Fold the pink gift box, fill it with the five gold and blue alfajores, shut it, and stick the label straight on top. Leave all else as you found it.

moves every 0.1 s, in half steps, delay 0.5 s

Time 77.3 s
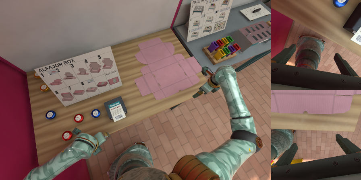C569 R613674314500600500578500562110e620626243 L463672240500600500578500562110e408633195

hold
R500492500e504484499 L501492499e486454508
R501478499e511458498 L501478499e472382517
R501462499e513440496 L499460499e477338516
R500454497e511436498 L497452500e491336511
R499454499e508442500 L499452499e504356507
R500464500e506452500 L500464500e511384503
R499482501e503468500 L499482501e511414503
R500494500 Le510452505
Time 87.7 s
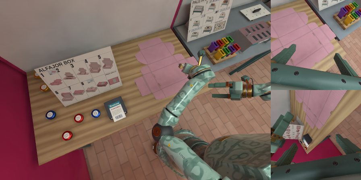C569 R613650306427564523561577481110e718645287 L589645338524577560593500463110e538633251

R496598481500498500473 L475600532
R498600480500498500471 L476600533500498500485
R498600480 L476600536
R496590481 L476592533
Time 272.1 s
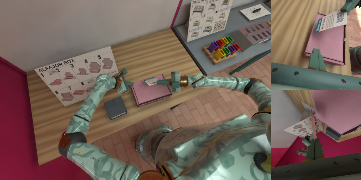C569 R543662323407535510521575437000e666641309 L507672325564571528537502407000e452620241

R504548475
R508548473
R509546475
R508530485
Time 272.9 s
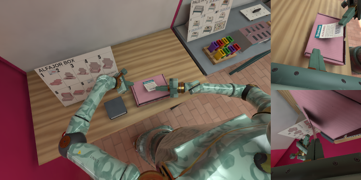C569 R543674318407535510521575437000e666648302 L507672325564571528537502407000e452620241

L535512511e510502523
L571524524
L588530528
L588530525
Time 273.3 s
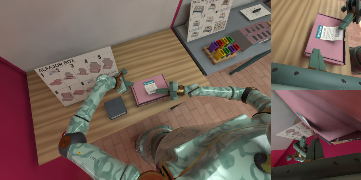C569 R544678316407535510521575437000e666649299 L507672325564571528537502407000e452620241

R500500497 L573532520
L554534518
L533534513
R500498500 L518528505
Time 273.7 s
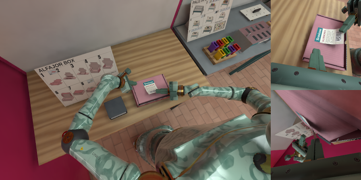C569 R544678316407535510521575437000e666650300 L514674327565571527537502407000e455621245

L506522500
L501514499
L499512499
hold
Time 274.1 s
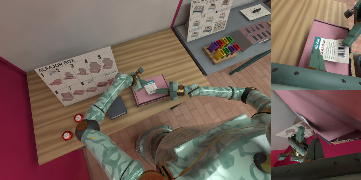C569 R544679316407535510521575437000e666650299 L530681332565571527537502407000e463626254

hold
L500514500
R500498500499498499524
L500516500
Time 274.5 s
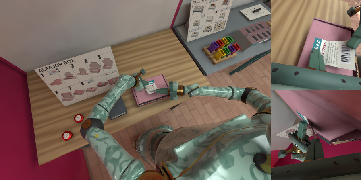C569 R544678316407535511521575437000e666650299 L532685333565571528537502407000e465629255

hold
hold
hold
hold
R500500500497500500500
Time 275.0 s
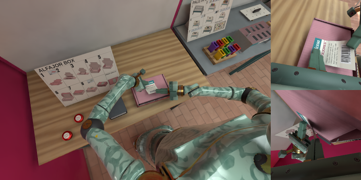C569 R544678316407535510521575437000e666649300 L532685333565571528537502407000e465629255

R500502497486500497500
R502502493473500492500
R502502493468500489500e496472534
R503502492467500487504
R503500492467500487500
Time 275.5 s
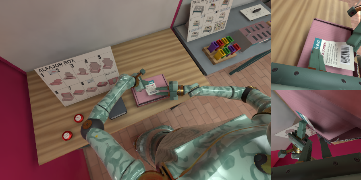C569 R544678316407536510522574437025e666649300 L532685333565571528538503407000e465629255

R503500492465500489497
R503500492465500489500
R505502487468498489500
R508502479472498490500
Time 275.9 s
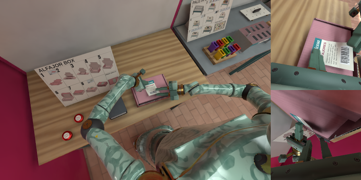C569 R544679314409541504525562426025e666646304 L532685333565571528538503407000e465629255

R510500472479500492500
R510500469483500494500
R510500472486500497500
R506500483492500497500
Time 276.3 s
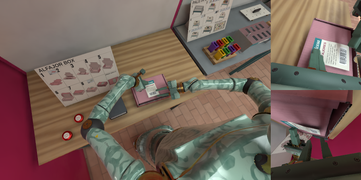C569 R545679312413548492529539412025e664641311 L532685333565571528538503407000e465629255

hold
hold
R499500501
hold
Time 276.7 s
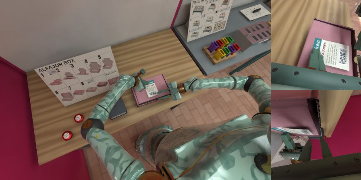C569 R547679306416551484531521407025e665639312 L532685334565571528538503407000e465629255

hold
R499500501
hold
hold
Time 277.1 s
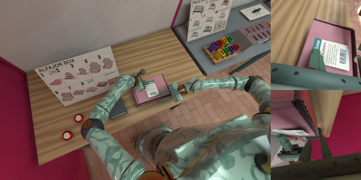C569 R548679304417552482531518407025e665639312 L532685334565571528538503407000e465629255

R500502503
hold
R499500501
R495498518497500497484
R488494549493500490500
R480494576491500484497
R474500587491502481500
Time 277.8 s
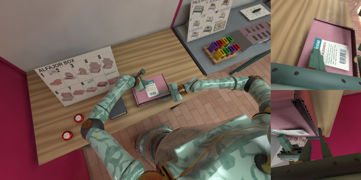C569 R547679304417552482531518407025e665639312 L532685334565571528538503407000e465629255

R474510584492502483495
R477522573495502486500
R485530552496500490500
R493532531
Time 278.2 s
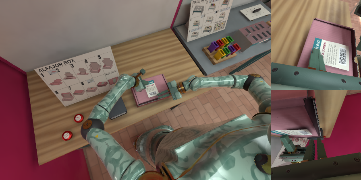C569 R546679309418554481532515406009e662637315 L532685334565571528538503407000e465629255

R497528517
R500520506
R501512501
hold
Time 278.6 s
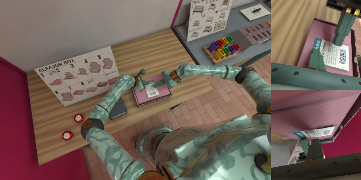C569 R541681326425563478532505406000e651633322 L532685334565571528538503407000e465629255

hold
hold
R503510497
R506510486
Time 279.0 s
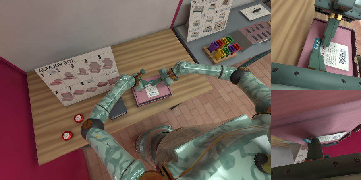C569 R540686330426563477533504406000e648635322 L532685334565571528538503407000e466629255

R508512473
R511512468
R513510467
R511510468
R511512468
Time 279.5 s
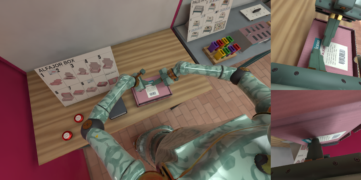C569 R540686330426563477532504406000e648635321 L532685334565570529538503407000e466629255

R511510468
R513510467500500497500
R511510468
R512510472
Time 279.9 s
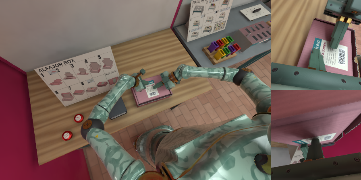C569 R542686324426563477532504405000e651635320 L532685334565571529538503407000e466629255

R509510481
hold
hold
hold
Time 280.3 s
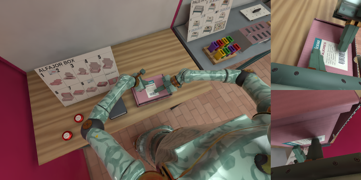C569 R544686317426563478532504405000e654636319 L532685334565571528538503407000e465629255

R503490500
R506470500500500497514 L500512497
R518446505500500500510 L499496496
R538436511500500500514 L495474494497500503514
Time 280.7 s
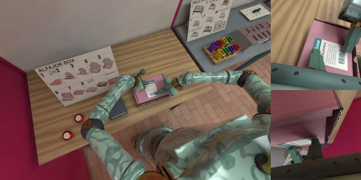C569 R545686314426563478532504405000e656636318 L532685333565571528538503407000e466629255

R549430515 L479446489500500503510
R553428516500500500510 L462432483501502501520e461452481
R555428515 L450428481e460452474
R550434516 L447426484499500499520
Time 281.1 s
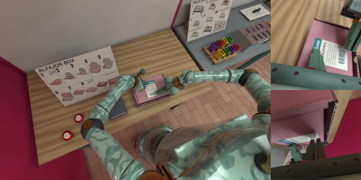C569 R546682314426564478532504405013e657635319 L532685333565571528538502407000e465629255

R532458508 L447428484
L451436482
L468458489
R500500500
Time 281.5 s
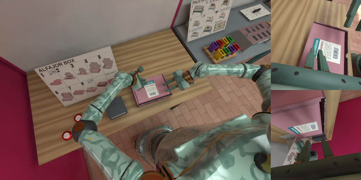C569 R557667317426564478531504405030e667625320 L526674331564572528537503407020e460623252

hold
hold
hold
hold
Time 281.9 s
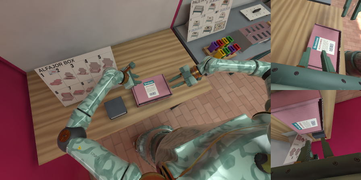C569 R562660319426564478532504405030e674618318 L516660328564572528538502407030e453615246

hold
R500500497
hold
hold
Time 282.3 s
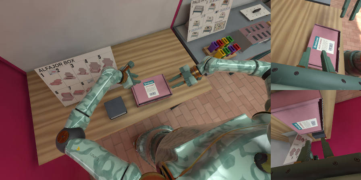C569 R562660319426564478532504405030e674618318 L515659328564572528537502407030e452614245

hold
hold
hold
hold
hold
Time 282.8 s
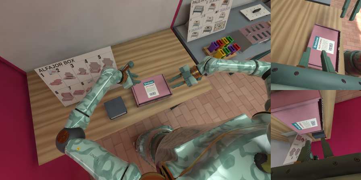C569 R562660319426564478532504405030e674618318 L515659327564571527537502407030e452614245

hold
hold
hold
hold
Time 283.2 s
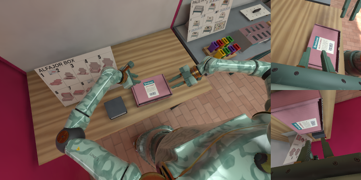C569 R562660319426564478532504405030e674618318 L515659327564571527537502407030e452614245

hold
hold
hold
hold
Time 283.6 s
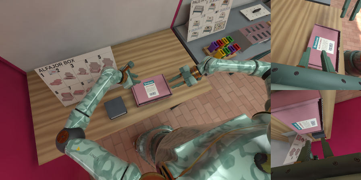C569 R562660319426564478532504405030e674618318 L515659327564571527537502407030e452614245

done
